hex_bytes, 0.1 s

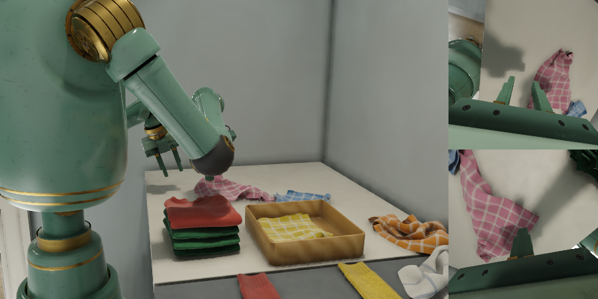R -40 349 1110, 2 100 5, -52 5 -85, 0. L -154 352 1184, 29 94 17, 93 -32 20, 36. Base. Camera 1222, 0 24 97, 100 -1 0

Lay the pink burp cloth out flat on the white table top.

80780E8178017F6791DF6800800800800800800AC1800800800
